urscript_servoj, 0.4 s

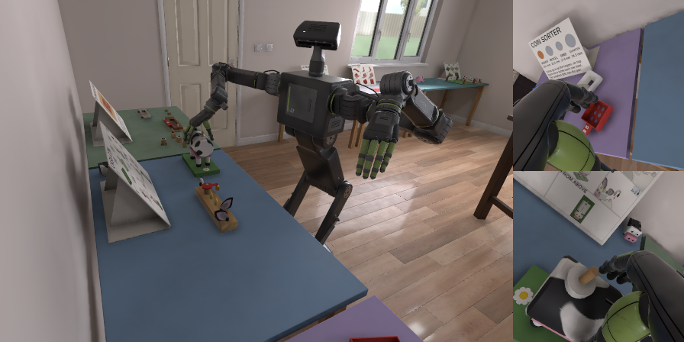R joints 102 70 -111 128 -130 68 -100, 445 -281 135, 1 3 -100, 98 -20 1, 96, tips 15 -12 123, 21 106 124, 4 106 125, -13 107 121, -28 104 102. L joints 72 87 -41 100 72 -84 30, 443 519 331, 8 3 -100, -94 -34 -9, 96, tips 15 12 123, 21 -106 124, 4 -106 125, -13 -107 122, -28 -104 102. Torso joints 454. Base. Camera 1120 835 650, -61 -65 -46, -75 66 6
servoj([1.7804, 1.2293, -1.9349, 2.2350, -2.2653, 1.1855, -1.7422]) # right
rq_move(0) # right
set_thumb([0.015, -0.012, 0.123]) # right
set_index([0.021, 0.106, 0.124]) # right
set_middle([0.004, 0.106, 0.125]) # right
set_ring([-0.013, 0.107, 0.121]) # right
set_little([-0.028, 0.104, 0.102]) # right
servoj([1.2508, 1.5140, -0.7128, 1.7526, 1.2652, -1.4734, 0.5163]) # left
rq_move(0) # left
set_thumb([0.015, 0.012, 0.123]) # left
set_index([0.021, -0.106, 0.124]) # left
set_middle([0.004, -0.106, 0.125]) # left
set_ring([-0.013, -0.107, 0.122]) # left
set_little([-0.028, -0.104, 0.102]) # left
set_torso([0.454])
set_base([0.000, 0.000, 0.0000])

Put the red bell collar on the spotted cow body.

servoj([1.9065, 1.2254, -1.8246, 2.2303, -2.0572, 1.3011, -1.8515]) # right
set_little([-0.028, 0.105, 0.102]) # right
